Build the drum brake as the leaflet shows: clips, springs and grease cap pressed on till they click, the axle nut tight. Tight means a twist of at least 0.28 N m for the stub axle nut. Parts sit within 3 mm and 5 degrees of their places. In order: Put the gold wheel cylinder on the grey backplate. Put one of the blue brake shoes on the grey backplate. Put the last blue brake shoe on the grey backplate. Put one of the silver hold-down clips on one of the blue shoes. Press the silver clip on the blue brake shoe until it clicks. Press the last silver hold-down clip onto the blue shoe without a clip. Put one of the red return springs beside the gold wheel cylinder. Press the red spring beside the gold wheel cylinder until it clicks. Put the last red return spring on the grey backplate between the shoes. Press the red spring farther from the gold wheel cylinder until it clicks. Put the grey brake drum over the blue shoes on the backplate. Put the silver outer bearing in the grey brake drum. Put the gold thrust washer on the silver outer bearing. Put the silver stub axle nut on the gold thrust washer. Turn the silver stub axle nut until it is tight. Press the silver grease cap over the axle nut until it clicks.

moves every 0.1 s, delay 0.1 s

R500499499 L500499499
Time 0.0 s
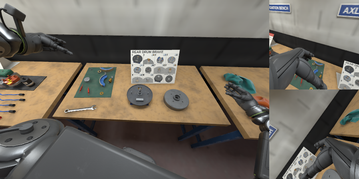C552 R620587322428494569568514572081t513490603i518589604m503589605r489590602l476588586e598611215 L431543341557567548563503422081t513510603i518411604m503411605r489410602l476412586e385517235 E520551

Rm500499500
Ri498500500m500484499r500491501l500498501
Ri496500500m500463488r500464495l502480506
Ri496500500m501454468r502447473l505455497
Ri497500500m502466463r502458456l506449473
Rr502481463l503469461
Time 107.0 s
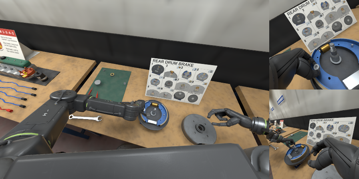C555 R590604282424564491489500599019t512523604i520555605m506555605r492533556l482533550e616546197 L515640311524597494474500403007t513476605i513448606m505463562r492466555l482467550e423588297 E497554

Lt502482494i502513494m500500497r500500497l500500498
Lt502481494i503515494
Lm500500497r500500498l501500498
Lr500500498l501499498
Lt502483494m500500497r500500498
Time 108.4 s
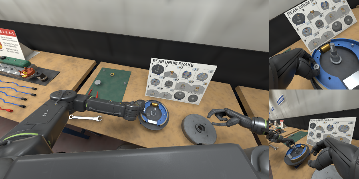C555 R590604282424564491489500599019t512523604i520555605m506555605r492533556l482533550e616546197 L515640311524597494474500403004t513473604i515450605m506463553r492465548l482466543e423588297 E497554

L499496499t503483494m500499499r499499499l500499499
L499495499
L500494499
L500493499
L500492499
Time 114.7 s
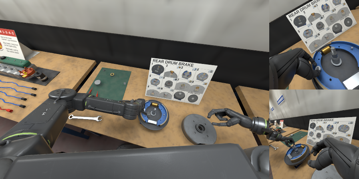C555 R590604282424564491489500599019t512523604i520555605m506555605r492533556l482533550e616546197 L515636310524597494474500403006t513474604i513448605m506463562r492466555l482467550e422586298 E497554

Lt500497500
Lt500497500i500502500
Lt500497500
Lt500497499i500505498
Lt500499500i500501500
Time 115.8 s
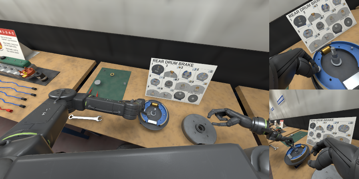C555 R590604282424564491489500599019t512523604i520555605m506555605r492533556l482533550e616546197 L515636310524597494474500403000t512466603i514458604m506463559r492466553l483467548e422586298 E497554

L499501499r500500498l500500498
Li502510495m500500497r500500498l500500498
Lt502490497i502510496r500500498
Lt502491497i502509496m500500498r500500498l500499498
Li501509496m500500498r500499498
Lt500502501i499495501m500500505r500500504l500501504
Ll500501504
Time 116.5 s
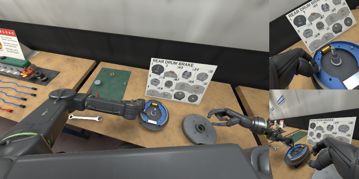C555 R590604282424564491489500599019t512523604i520555605m506555605r492533556l482533550e616546197 L515636310524597494474500403000t513465603i516458604m506463554r492466549l482466544e422586298 E497554

Lt500502501i499496501r500500504
Lm499500504r500500502l500500501
Ll500500501
Lr500500502l500500502
Lm500500501
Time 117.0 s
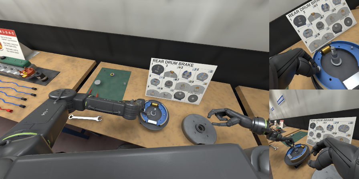C555 R590604282424564491489500599019t512523604i520555605m506555605r492533556l482533550e616546197 L515636310524597494474500403000t513468604i514453605m505464562r492467554l482467548e422586298 E497554

hold
L500501499
L500502499
L499503499
L499504499
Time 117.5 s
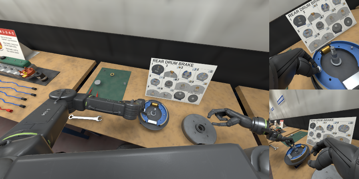C555 R590604282424564491489500599019t512523604i520555605m506555605r492533556l482533550e616546197 L515637310524597494474500403000t513468604i514453605m505464562r492467556l482467550e423587298 E497554

L499505500
L499506500i500501500
L499507500
hold
L499508500
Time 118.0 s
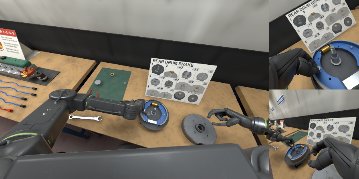C555 R590604282424564491489500599019t512523604i520555605m506555605r492533556l482533550e616546198 L515637311524597494474500403000t513467604i514453606m505464563r492467556l482467550e423587298 E497554

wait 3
Lt499502501
hold
hold
L499504501
L499500501t499503502
L499499501i500502500
L499498500t499503501i500501500
hold
Li500499500
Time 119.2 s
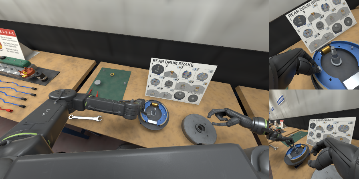C555 R590604282424564491489500599019t512523604i520555605m506555605r492533556l482533550e616546197 L515636311523597494474500403000t513468605i514454606m505464563r492467556l482467550e422587298 E497554

Lt500499499i500499500
hold
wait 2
Lt500505500i499495500
Lt500511500i499489500
hold
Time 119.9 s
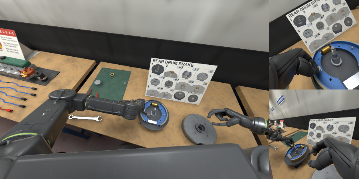C555 R590604282424564491489500599019t512523604i520555605m506555605r492533556l482533550e616546197 L514636310524597494474500403000t512469605i513452606m505464563r492467556l482467550e422587298 E497554

hold
hold
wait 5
L500501499
L500503499
L499505499
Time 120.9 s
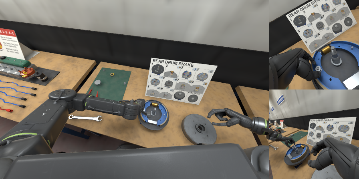C555 R590604282424564491489500599019t512523604i520555605m506555605r492533556l482533550e616546197 L515636310524597494474500403013t512479605i513443606m505464563r492467556l482467550e422587298 E497554

L499506499
L499506499
L499506499
L499505499e501499501
hold
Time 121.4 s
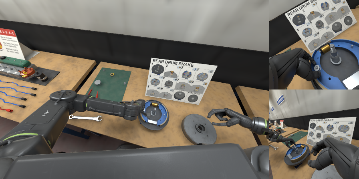C555 R590604282424564491489500599019t512523604i520555605m506555605r492533556l482533550e616546197 L515639310524597494474500403013t512479605i513443606m505464563r492467556l482467550e422588297 E497554

hold
hold
hold
Lt500494500i500506500
hold
Lt500494500i500506500
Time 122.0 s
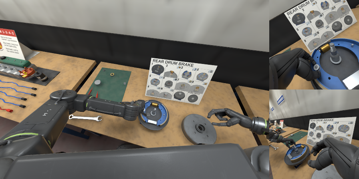C555 R590604282424564491489500599019t512523604i520555605m506555605r492533556l482533550e616546197 L515640310524597494474500403012t513478605i513444606m505464563r492467556l482467550e423587297 E497554

Lt500499500i501506500
Lt500498499i500503499
Lt501491497i502509497m500500499r500499499l500500499
Lt501484495i502514494m500500497r500500497l501500498
Lt502480493i503517493
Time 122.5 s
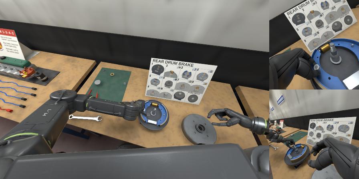C555 R590604282424564491489500599019t512523604i520555605m506555605r492533556l482533550e616546197 L515640310524597494474500403005t513474604i513450605m505463562r492466555l482467550e423587297 E497554

Lm500500497r500500498l501500498
Lm500500497r500500498l501500498
Lt502482494i503517493r500500498
Lm500500497r500500498l500500498
hold
Lm500500497r500500498l500500498
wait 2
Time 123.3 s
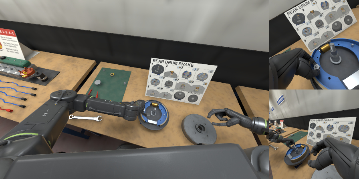C555 R590604282424564491489500599019t512523604i520555605m506555605r492533556l482533550e616546197 L515640310524597494474500403005t513474604i513450605m505463555r492467549l483467545e423588297 E497554

Lm500499498r499499498l500499499
hold
hold
L499499499
L499498499
hold
L499497499
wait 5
L499499499
hold
hold
Lt502486495i502513495r500499500l500499499
Lt501495499i501504499l500499500
Lt500501500i500499500r500501500l500501500
Lt500501500i500499500r500501500l500501500
Lt500502500i500499500
Lt500502500i500498500
Lt500505500i500494500m500500501r500500501l501500501
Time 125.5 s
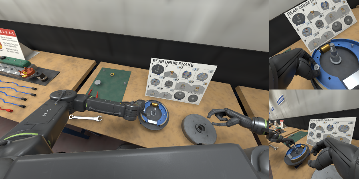C555 R590604282424564491489500599019t512523604i520555605m506555605r492533556l482533550e616546197 L515639310524597494474500403008t513476605i513448606m505462553r492466548l482466543e423587297 E497554

Li499494500m500500503r500500503l501500503
Lt500503500m500502506r500501503
Lm500501506r500500505l500501504
Lm500500505
Lm500500504l500500503
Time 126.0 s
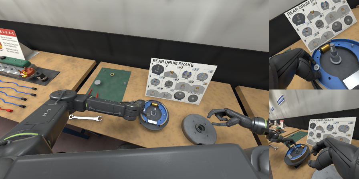C555 R590604282424564491489500599019t512523604i520555605m506555605r492533556l482533550e616546197 L515639310524597494474500403015t513480605i513441606m505464558r492467552l482467547e423587297 E497554

Lm500500502r500500502
Lm500500502
Lr500500501
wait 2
L499489499t500501500i500499500
L499477500
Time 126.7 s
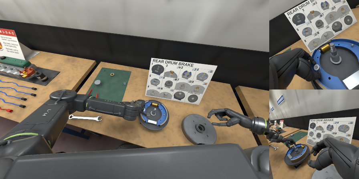C555 R590604282424564491489500599019t512523604i520555605m506555605r492533556l482533550e616546197 L515639310524597494474500403016t512481605i513441606m505464562r492467555l482467550e423587297 E497554

L495467507
L490462516500501500500
L481462532501503501500e480467508
L474465546501504501500e474461506
L468471556501505501500e471461502
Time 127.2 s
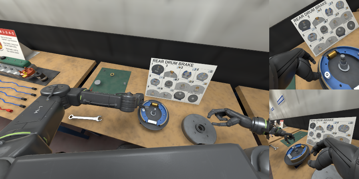C555 R590604282424564491489500599019t512523604i520555605m506555605r492533556l482533550e615546197 L511626317523597494473500404017t512482605i513440606m505464563r492467555l482467550e419581300 E497554

L465477562500507501500e473465499
L464485565501508501500e478470498
L463491566501509501500
L462495567501510502500
L462497567502510502500
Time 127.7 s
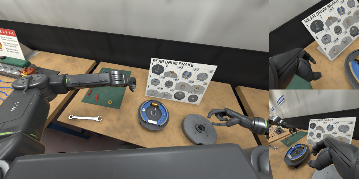C555 R590604282424564491489500599019t512523604i520555605m506555605r492533556l482533550e616546197 L498620343520598491462500407017t512482605i513440606m505464563r492467555l482467550e409567300 E497554

L463499566502510502500
L465502562502509501500
L470507553502507501500
L476513541502506501500
L482520530
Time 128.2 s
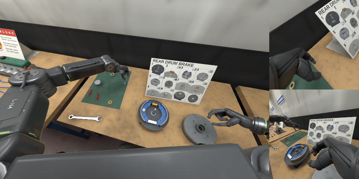C555 R590604282424564491489500599019t512523604i520555605m506555605r492533556l482533550e616546197 L484621368517598490451500413017t512482605i513440606m505464563r492467555l482467550e410562301 E497554

L485525523
L489529518501501501500
L490530515501501501500e518515505
L492532513
L492531513500501500500
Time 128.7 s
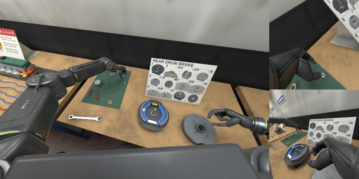C555 R590604282424564491489500599019t512523604i520555605m506555605r492533556l482533550e616546197 L479631378515598491448500415017t512482605i513440606m505464563r492467555l482467550e417568303 E497554

L492529512500501500500
L493525510
L495517506501501501500
hold
L498503500
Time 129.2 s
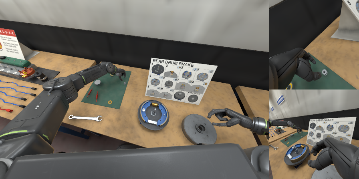C555 R590604282424564491489500599019t512523604i520555605m506555605r492533556l482533550e616546197 L476641382515598490446500416017t512482605i513440606m505464563r492467555l482467550e425575304 E497554

hold
hold
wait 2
L500507498
L501515497
L502523497500500499500
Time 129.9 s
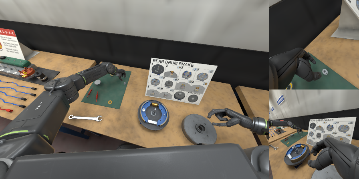C555 R590604282424564491489500599019t512523604i520555605m506555605r492533556l482533550e616546197 L476642382514599491446500416017t512482605i513440606m505464563r492467555l482467550e426576304 E497554

L502526497
L502524496
L502520497
L501516497
L501513498
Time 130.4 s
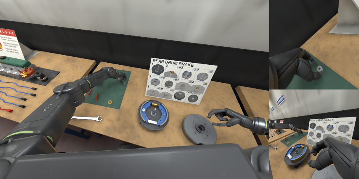C555 R590604282424564491489500599019t512523604i520555605m506555605r492533556l482533550e616546197 L477652381515598491446500416017t512482605i513440606m505464563r492467555l482467550e431582303 E497554

L500509498
hold
hold
hold
hold
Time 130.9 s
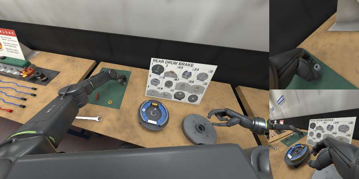C555 R590604282424564491489500599019t512523604i520555605m506555605r492533556l482533550e616546197 L477655381515598491446500416017t512482605i513440606m505464563r492467555l482467550e434584302 E497554

Lt500494500i500507500
hold
Li500508500
Lt500495500i501509499
L499500498t500496500i501509499
Lt500495500i501509499
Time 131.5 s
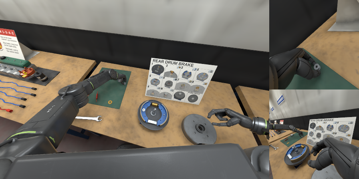C555 R590604282424564491489500599019t512523604i520555605m506555605r492533556l482533550e615546197 L477655381515598491446501416007t512475605i513448606m505464563r492467555l482467550e434584302 E497554

Lt501496499i501505499
Lt501488497i502512496m500500498r500499498l500500499
Lt502482494i503517493m500500497r500500497l500500498
Lt502484494i503515493l501500498
Lt501486494m500500497r500500498l501499498
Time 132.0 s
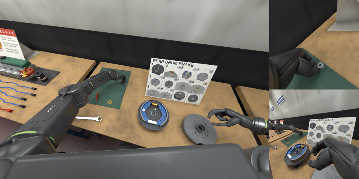C555 R590604282424564491489500599019t512523604i520555605m506555605r492533556l482533550e616546197 L477655381515598491446500416000t513467603i515459604m505463560r492466553l482467548e433584302 E497554

Lt499502501i499497502m500500502r500500503l500500502
Lt500499501i500499501m500500503
Lt500498501i500500501
Lt500496501
Lt501496499i501503499
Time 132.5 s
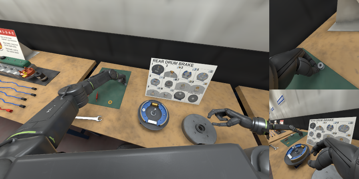C555 R590604282424564491489500599019t512523604i520555605m506555605r492533556l482533550e616546197 L477655381515598491446500416000t512467605i514457605m505464562r492466555l482467550e433584302 E497554

L500499499t501493497i501507497r500500499
L501493499t501498498i500501499
L502486497t501508500i499490501r500499500
L505483493500500500500t500514500i498483500r500500501
L507486490t500514500i499484500
